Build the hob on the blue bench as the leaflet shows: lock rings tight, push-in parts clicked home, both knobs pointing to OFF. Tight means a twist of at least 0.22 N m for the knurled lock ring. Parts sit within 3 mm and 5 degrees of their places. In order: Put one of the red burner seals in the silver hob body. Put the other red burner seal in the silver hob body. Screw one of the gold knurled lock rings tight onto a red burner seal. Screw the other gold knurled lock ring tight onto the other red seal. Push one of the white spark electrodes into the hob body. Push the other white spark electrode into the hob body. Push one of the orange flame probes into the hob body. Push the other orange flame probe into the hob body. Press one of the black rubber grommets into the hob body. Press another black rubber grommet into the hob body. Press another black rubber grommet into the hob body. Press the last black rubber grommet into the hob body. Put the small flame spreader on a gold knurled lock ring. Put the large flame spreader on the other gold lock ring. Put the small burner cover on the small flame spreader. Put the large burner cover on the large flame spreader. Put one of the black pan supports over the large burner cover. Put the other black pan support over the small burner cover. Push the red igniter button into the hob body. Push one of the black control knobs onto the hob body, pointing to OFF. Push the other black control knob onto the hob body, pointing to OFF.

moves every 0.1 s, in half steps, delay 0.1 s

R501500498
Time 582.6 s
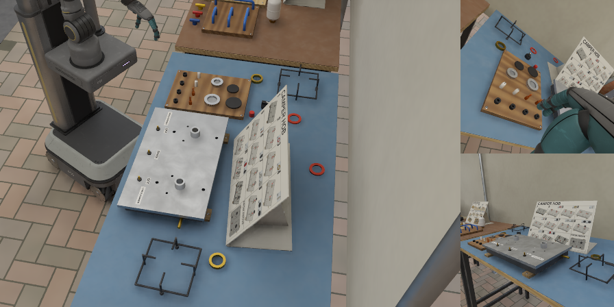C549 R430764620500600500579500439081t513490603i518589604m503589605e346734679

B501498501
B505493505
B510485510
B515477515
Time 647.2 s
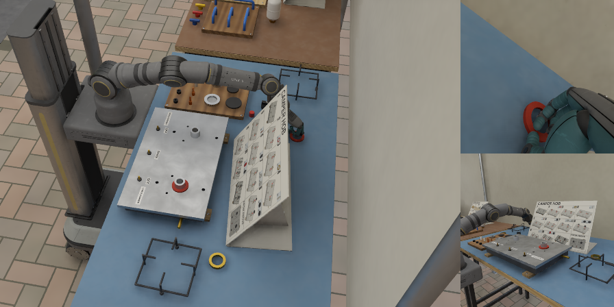C549 R560813540500600500582500443000t515529590i516546591m505536556e460755554

R500496500
R500488500
R500480500
R500476500
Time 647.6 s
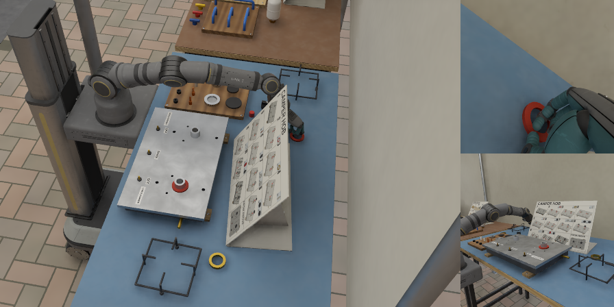C549 R560812540500600500582500443000t515529590i516546592m505536555e460755554

R498476499
R498478499
R498478499
R498480499
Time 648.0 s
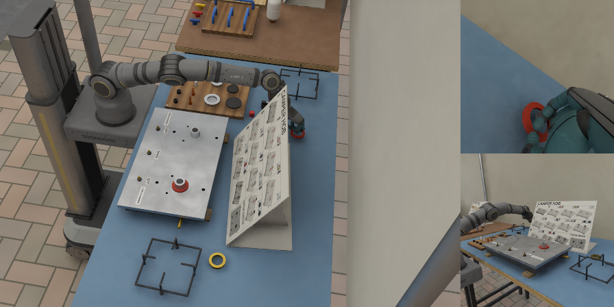C549 R560807540500600500582500443000t515529590i516546592m505536555e459754555

R499486502
hold
R500498500
hold
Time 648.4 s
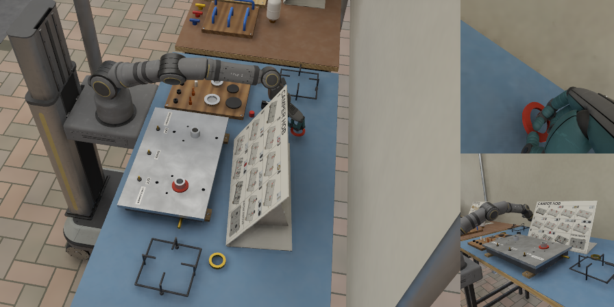C549 R560806540500600500582500443000t515529590i516546592m505536555e459753555

hold
R492492506501498498500
R485482516
R471464533500494500500
R462452546500490500500
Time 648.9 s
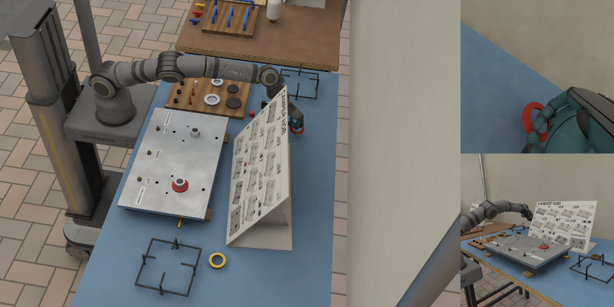C549 R557802544500600500583500445000t515529590i516546592m505536555e456748555

R451444553500488500500
R442444548502488501500
R431448539502488501500
R422454532502490504500
